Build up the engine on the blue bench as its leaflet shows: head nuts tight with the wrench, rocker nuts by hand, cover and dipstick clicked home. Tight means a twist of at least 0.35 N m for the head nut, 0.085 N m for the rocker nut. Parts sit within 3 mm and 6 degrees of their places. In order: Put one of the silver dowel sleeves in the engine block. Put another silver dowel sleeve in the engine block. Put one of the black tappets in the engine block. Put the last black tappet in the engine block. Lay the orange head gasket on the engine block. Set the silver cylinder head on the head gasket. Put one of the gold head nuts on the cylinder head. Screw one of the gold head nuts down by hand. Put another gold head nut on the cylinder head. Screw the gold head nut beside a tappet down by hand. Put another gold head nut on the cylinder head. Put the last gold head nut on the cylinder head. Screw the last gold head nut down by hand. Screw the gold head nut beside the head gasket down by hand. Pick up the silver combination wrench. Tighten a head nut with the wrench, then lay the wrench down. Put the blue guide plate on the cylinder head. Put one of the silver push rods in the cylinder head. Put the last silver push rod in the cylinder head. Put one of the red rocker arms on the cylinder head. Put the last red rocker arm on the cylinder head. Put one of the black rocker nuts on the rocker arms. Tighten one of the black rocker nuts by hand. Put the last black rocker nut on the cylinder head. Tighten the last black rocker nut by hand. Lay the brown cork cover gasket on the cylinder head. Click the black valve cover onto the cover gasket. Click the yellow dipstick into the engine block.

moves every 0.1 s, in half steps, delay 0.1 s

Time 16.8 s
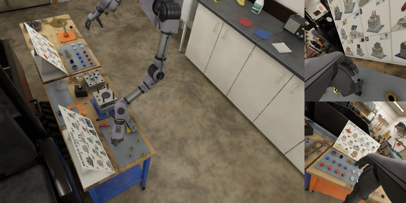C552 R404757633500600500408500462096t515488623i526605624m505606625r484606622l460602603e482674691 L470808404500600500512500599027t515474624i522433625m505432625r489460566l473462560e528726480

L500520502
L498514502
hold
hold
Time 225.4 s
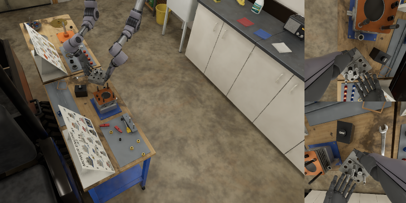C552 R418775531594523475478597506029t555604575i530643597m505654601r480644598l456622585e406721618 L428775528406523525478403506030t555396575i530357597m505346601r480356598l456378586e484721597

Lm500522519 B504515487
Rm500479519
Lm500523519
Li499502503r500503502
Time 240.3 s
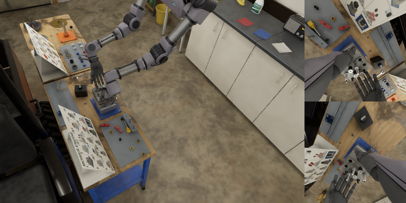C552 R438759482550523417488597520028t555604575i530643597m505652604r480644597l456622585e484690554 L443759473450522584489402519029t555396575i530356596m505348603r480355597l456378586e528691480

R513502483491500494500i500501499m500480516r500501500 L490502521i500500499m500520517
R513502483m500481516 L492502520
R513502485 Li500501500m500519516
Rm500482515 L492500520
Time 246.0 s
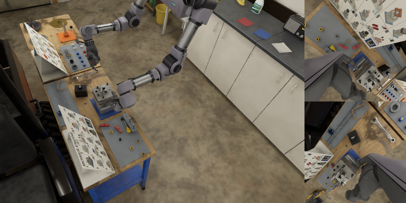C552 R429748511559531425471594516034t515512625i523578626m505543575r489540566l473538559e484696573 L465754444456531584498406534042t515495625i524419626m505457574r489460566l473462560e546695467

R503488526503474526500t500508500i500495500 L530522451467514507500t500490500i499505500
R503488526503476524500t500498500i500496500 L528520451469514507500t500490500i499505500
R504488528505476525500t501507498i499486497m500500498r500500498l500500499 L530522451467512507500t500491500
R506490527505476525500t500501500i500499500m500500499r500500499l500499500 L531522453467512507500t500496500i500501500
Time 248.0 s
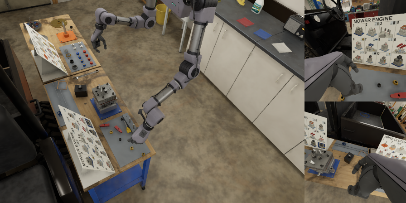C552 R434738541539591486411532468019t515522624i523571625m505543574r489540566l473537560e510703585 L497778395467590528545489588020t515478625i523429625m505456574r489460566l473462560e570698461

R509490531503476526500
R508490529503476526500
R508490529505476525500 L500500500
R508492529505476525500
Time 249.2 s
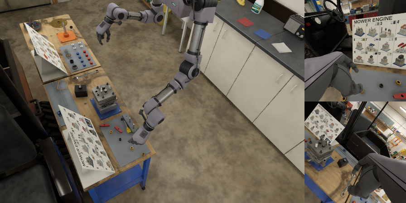C552 R436733556500600500424500435019t515522624i523571625m505543574r489540566l473537560e526702604 L497778394468591526546491588020t515478625i523429625m505456574r489460566l473462560e570698461

hold
R500502500
R500504500
R500508500e502508500 Le506508501
R500514500e502514500 Le511516502
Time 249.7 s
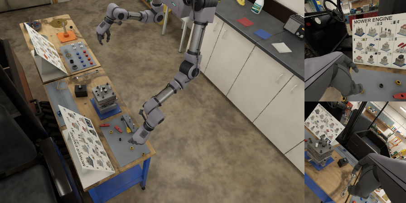C552 R436734556501600500424501435019t515522624i523571625m505543574r489540566l473537560e526702604 L497778394468591526546491588020t515478625i523429625m505456574r489460566l473462560e570698461

R500518500e500520500 Le515522501
R500522500e500524500 L500498500e516524501
R500526500e500528500 Le518528500
R500532500e502532500 Le520532500
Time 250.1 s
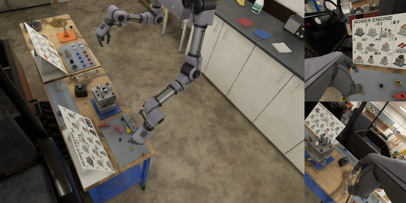C552 R436738556501600500424501435019t515522624i523571625m505543574r489540566l473537560e526705604 L497778394468591526546491589020t515478625i523429625m505456574r489460566l473462560e573701461

R500534500e502536500 Le522534497
R500536500e502538500 Le522536497
R500540500e502540500 Le522538495
R500544500e502542500 Le522538495
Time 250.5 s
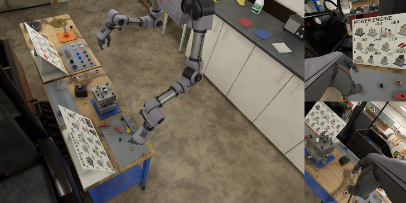C552 R437746556501600500424500435019t515522624i523571625m505543574r489540566l473537560e526713604 L497778394468591526546491589020t515478625i523429625m505456574r489460566l473462560e577708461

R500544500e502542500 Le521538493
R500546500e502544502 Le521538491
R500546500e502544502 Le521538491
R500546500e502542500 Le518536490
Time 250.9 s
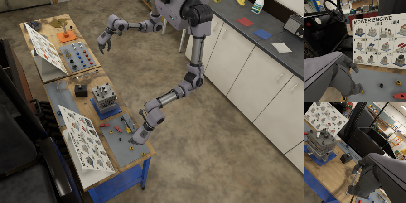C552 R437755556501600500424501435019t515522624i523571625m505543574r489540566l473537560e526721604 L497778394468591526546491589020t515478625i523429625m505456574r489460566l473462560e581717460

R500546500e502542500 Le518536490
R500544500e502542500 Le518536488
R500542500e502542500 Le516534488
R500540500e502542500 Le516534486
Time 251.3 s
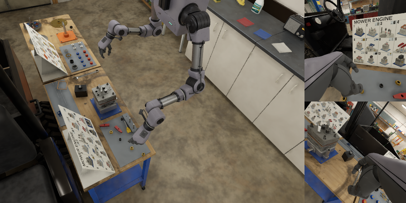C552 R437765556501600500424501435019t515522624i523571625m505543574r489540566l473537560e526730604 L497778394468591526546491589020t515478625i523429625m505456574r489460566l473462560e585724459

R500538500e500544500 Le516534486
R500534500e498544500 Le515534485
R500530500e500538500 Le514528487
R500526500e500530500 Le510522488
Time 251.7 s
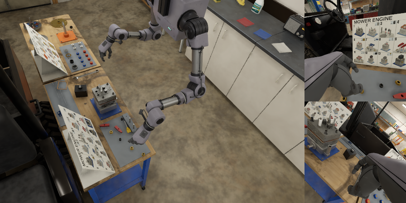C552 R437772556501600500424501435019t515522624i523571625m505543574r489540566l473537560e526739604 L497778394468591526546491589020t515478625i523429625m505456574r489460566l473462560e588731456

R500522500e500522500 L500502500e506516491
R500518500
R500512500e502512500 Le503508495
R500508500
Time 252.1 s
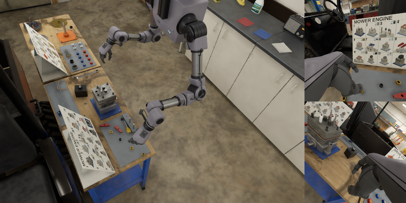C552 R437776556501600500424501435019t515522624i523571625m505543574r489540566l473537560e526744604 L498778394468591526546491589020t515478625i523429625m505456574r489460566l473462560e589735455

hold
hold
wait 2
L502500498 B500499499
L507500494 B500498498
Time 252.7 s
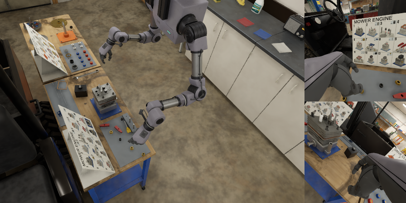C552 R437777556501600500424501435019t515522624i523571625m505543574r489540566l473537560e526745604 L497778394468591526546491588020t515478625i523429625m505456574r489460566l473462560e590736454

L512500489 B500496497
L517502486500498500500 B500495496
L523502483500496500500 B500493494
L527502482 B501491492
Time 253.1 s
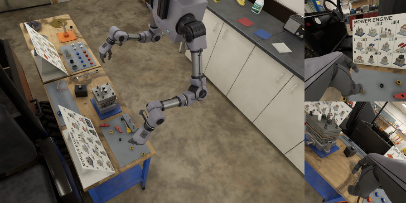C552 R436777558501600500423501436019t515522624i523571625m505543574r489540566l473537560e526745605 L498778394468591526546491588020t515478625i523429625m505456574r489460566l473462560e590734453

L530500477500496500500 B501490491
L533500472500496500500 B500488490
L538500469500496500500 B500487488
L544500468500494500500 B500486487
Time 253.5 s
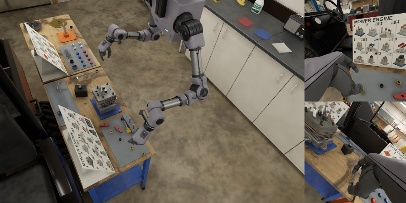C552 R434777565501600500422500438019t515522624i523571625m505543574r489540566l473537560e525745609 L498778394468591526546491588020t515478625i523429625m505456574r489460566l473462560e592730452

L544500466500494500500 B501485487
L547500463500494500500 B501485486
L549500463500494500500 B501484485
L551500460500494500500 B500483485
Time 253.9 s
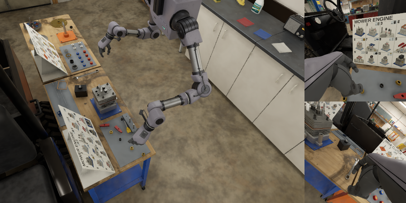C552 R431777575501600500419501441019t515522624i523571625m505543574r489540566l473537560e524745615 L497778394468591527546490588020t515478625i523429625m505456574r489460566l473462560e592723450

L552500458500494500500 B500482485
L553502460500494500500 B500482485
L553500460500494500500 B501483484
L553500460500494500500 B501483485
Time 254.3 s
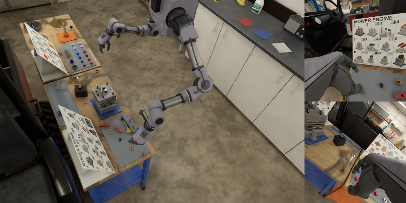C552 R429777587501600500417501445019t515522624i523571625m505543574r489540566l473537560e524745623 L498779394468591527546490588020t515478625i523429625m505456574r489460566l473462560e591713448

L549500461500494500500 B501483485
L551500460500494500500 B500483485
L546500466500494500500 B500484486
L547500463500494500500 B500485487
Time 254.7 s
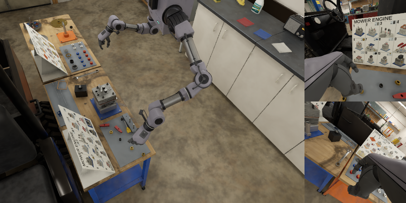C552 R427777598501600500414500448019t515522624i523571625m505543574r489540566l473537560e523745630 L497778394467591527546490588020t515478625i523429625m505456574r489460566l473462560e588703447

L544500466500494500500 B501486487
L540500469 B501487488
L533500472500496500500 B500488489
L531500475500496500500 B500489490
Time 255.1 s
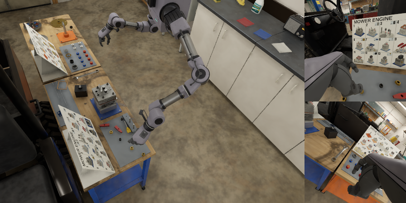C552 R426777607501600500413500451019t515522624i523571625m505543574r489540566l473537560e523745636 L497778394467591527546490588020t515478625i523429625m505456574r489460566l473462560e583695448

L528500480500496500500 B500491491
L522500481 B501492493
R500500498 L519498484500498500500 B500494495
L512500491 B500496497
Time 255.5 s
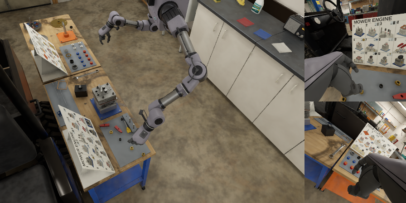C552 R426777613501600500411501454019t515522624i523571625m505543574r489540566l473537560e523745640 L497778394467591527546491588020t515478625i523429625m505456574r489460566l473462560e579691448

L509500494 B500497498
L503500495
hold
hold
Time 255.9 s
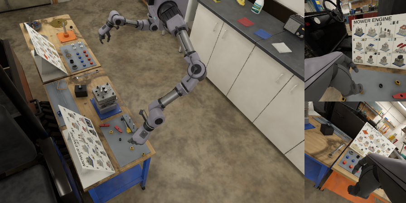C552 R425777615501600500411501454019t515522624i523571625m505543574r489540566l473537560e523745641 L497778394467591527546490588020t515478625i523429625m505456574r489460566l473462560e577689449

hold
L500500500
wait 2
L500514500t500499500i500501500
L500532500
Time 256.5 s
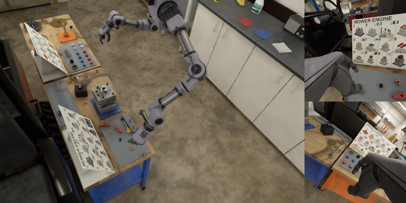C552 R425777615501600500411501454019t515522624i523571625m505543574r489540566l473537560e523745641 L497778394467591527546490588020t515478625i523429625m505456574r489460566l473462560e577689449

L500556502
L500570502
L498578502
L498578500
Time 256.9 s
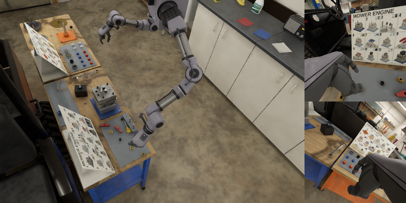C552 R425777615501600500411501454019t515522624i523571625m505543574r489540566l473537560e523745641 L498788394467590527546490588018t515477624i523430625m505456574r489460566l473462560e575703455

L498578498
L500574498
L500560498
L500538498
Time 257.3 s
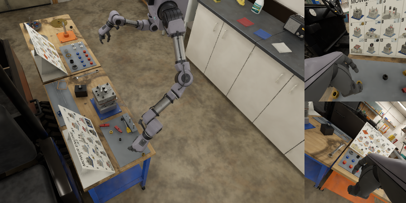C552 R425777615501600500411501454019t515522624i523571625m505543574r489540566l473537560e523745641 L497804394467590528546490588018t515477624i523430625m505456574r489460566l473462560e564717461

L502518498
hold
hold
hold
